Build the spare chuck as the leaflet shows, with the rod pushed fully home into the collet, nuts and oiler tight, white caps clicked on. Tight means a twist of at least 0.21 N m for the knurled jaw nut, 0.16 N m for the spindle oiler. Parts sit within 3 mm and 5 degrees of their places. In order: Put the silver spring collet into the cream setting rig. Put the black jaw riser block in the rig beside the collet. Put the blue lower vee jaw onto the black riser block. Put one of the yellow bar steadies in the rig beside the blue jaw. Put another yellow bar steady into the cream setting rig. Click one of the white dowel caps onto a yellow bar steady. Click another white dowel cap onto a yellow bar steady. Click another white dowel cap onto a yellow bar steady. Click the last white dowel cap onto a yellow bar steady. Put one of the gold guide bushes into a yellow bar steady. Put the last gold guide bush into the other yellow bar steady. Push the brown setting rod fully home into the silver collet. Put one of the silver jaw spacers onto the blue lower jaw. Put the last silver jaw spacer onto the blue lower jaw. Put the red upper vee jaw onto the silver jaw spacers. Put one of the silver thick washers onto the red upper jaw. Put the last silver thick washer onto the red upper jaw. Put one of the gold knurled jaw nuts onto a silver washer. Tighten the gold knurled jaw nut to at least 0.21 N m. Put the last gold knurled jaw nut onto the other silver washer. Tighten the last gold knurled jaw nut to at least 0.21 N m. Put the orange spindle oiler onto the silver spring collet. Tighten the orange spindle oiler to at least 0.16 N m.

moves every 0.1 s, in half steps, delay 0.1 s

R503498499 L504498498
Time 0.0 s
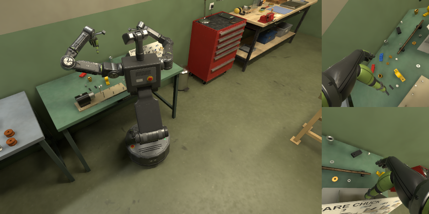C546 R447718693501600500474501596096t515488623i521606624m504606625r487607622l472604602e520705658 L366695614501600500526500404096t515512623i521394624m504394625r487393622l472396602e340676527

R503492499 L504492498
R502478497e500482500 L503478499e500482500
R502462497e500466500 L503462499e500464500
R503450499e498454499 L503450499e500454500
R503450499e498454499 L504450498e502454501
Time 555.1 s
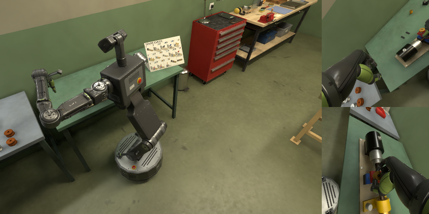C546 R375765556502600499401501485011t515528606i518565607m507545563r490542556l478542551e441749616 L315710496500600500548500412014t515473624i515433625m506457574r490460566l479461559e355687410

R503498501500500500500
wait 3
Rt506515494i503486493r500501500
Rt503507497i501493497
Rt500499500i500499500r500499500
Rt499497500i499502500r500499500
Rt499495501i499503500
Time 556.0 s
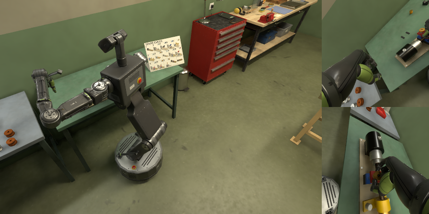C546 R375765556502600498401501484014t514526607i518567608m507545563r490542556l478542551e441748615 L315710496500600500548500412014t515473624i515433625m506457574r490460566l479461559e355687410

Rt501493500i499507500m500499503r500499502l500499502
Rt502495500i499507500m500499507r500499504l500499503
Ri499504500m500498507l501497504
Rt501500500m500500506r500499506l501499505
R504486502500502500500t501501500i500499500m500500504
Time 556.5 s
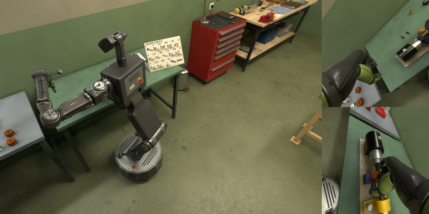C546 R375765556502600499401502485023t516520607i516574608m507543571r490540562l479539556e441749615 L315710496500600500548500412014t515473624i515433625m506457574r490460566l479461559e355687410

R503466505503504501500m500501503r500500504l500500503
R501456506r500500502
R502458503500500500500r500500502l500500502
R501470502
R503486501
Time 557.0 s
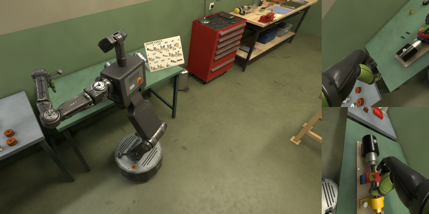C546 R375756557501600499401501487022t516521607i517573608m507544574r490540566l478539559e435746616 L315710496500600500548500412014t515473624i515433625m506457574r490460566l479461559e355687410

hold
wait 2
Rt500499502i499501503
Rt501494509i498509511
Rt502483516i498521516
Rt499473514i500527512
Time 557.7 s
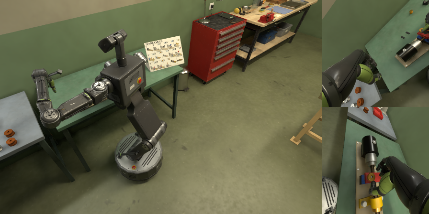C546 R375756557502600499401501486030t517517613i515580617m507544574r490540566l478540560e435746616 L315710496500600500548500412014t515473624i515433625m506457574r490460566l479461559e355687410

Rt500475507i501520504
Rt498484500i501509499
hold
hold
R501496506t499501500i500499500
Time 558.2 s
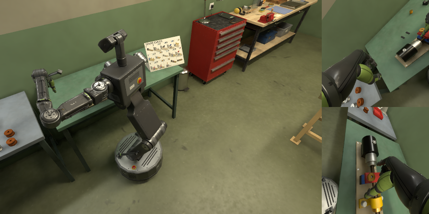C546 R375756557502600499401501486071t516488623i515604624m507544574r490540566l478540560e435746616 L315710496500600500548500412014t515473624i515433625m506457574r490460566l479461559e355687410

R499486529500498500500t499511501i500488501
R495474557500494500500t499513501i500488500
R492464580498492501500t500514501i500491500
R490460592498492501500t500512500i500490499
R490464599498492501500t500512500i500488500
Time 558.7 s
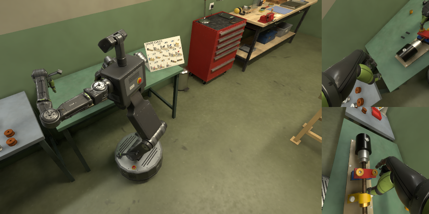C546 R373749574502600499402501481046t515505625i515588626m507544574r490540566l478540560e442738625 L315710496500600500548500412014t515473624i515433625m506457574r490460566l479461559e355687410

R490470599498492501500t500503500i500497500
R491480594500494500500t501514499i501488499m500500499r500500498l501500498
R492488587501494502500t500503500i500498500m500500501r499500500l501500500
R491494578501494502500t500502500i500499500r500500501
R492498575500494500500r500500501
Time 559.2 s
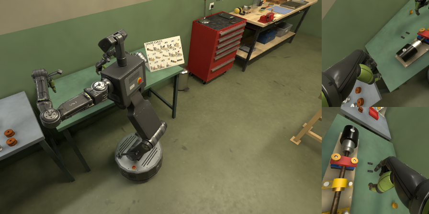C546 R369745598501600499403501475030t515515624i515578625m507544574r490540566l479539559e453730633 L315710496500600500548500412014t515473624i515433625m506457574r490460566l479461559e356687410

R492498584501494502500
R490498595501492502500
R490498592500492500500
R491498582501492502500
R492502575501492502500
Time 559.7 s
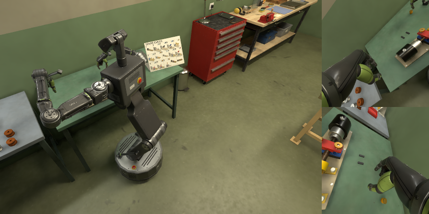C546 R366745622501600499405501468032t515514625i515579625m507544574r490540566l479539559e456726636 L315710496500600500548500412014t515473624i515433625m506457574r490460566l479461559e356687410

R492506575501494502500
R491520582501494502500
R490534588500494500500
R491548585500494500500
R492560580
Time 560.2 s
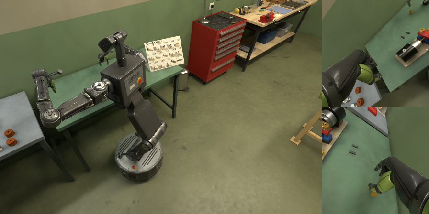C546 R363752645501600499407500462032t515514625i515579625m507544574r490540566l479539559e452725636 L316710496500600500548500412014t515473624i515433625m506457574r490460566l479461559e356687410

R493566577503498501500
R492566572503496501500
R492556561
R495542545
R498522524
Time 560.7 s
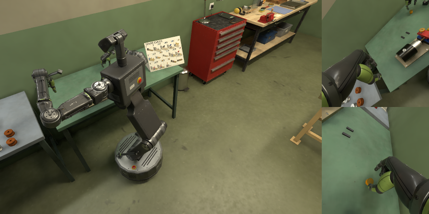C546 R361769663501600499408500460032t515514625i515579625m507544574r490540566l479539559e442724634 L315710496500600500548500412014t515473624i515433625m506457574r490460566l479461559e356687409

R501506506
hold
hold
hold
hold
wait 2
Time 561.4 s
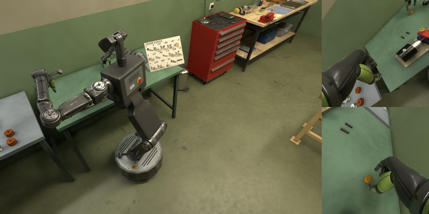C546 R360770664501600500408500460032t515514625i515579625m507544574r490540566l479539559e441724634 L315710496500600500548500412014t515473624i515433625m506457574r490460566l479461559e356687409

R501496497
hold
hold
hold
R501524502
R500548504501498502500
